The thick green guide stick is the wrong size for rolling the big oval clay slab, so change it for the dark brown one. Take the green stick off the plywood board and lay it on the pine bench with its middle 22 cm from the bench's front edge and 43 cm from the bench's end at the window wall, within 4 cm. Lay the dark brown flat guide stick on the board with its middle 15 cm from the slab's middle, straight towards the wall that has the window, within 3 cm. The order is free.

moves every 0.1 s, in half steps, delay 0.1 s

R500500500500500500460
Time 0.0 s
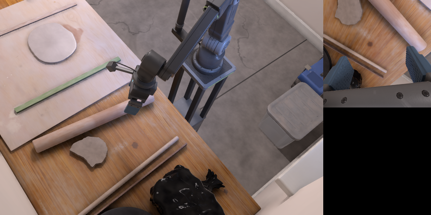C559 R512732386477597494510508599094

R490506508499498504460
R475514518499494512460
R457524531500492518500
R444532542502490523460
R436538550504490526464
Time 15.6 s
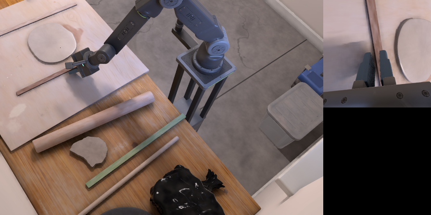C559 R452778442429570509450441564013

R537440483500500500540
R538426489500500500540
R535424492500500500540
R532430494500500500540
R526444494500500500540
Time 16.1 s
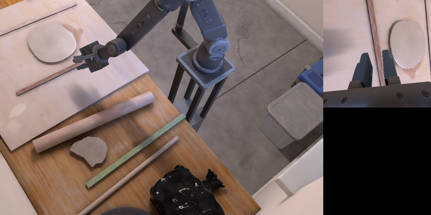C559 R461761438429570509450441564026

R517460496500500500540
R509480498
R504494499
hold
hold
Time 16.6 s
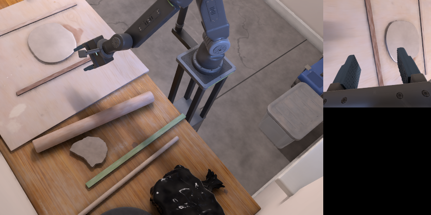C559 R465753437429570509450441564070

hold
hold
hold
hold
hold
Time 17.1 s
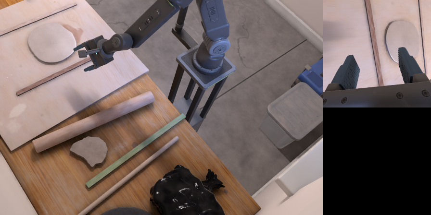C559 R465753437429570509450441564070

hold
hold
hold
hold
hold
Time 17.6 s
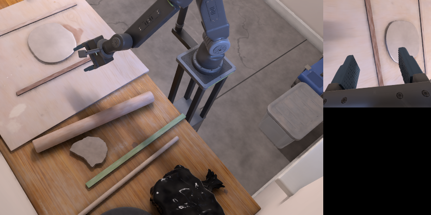C559 R465753437429570509450441564070

done
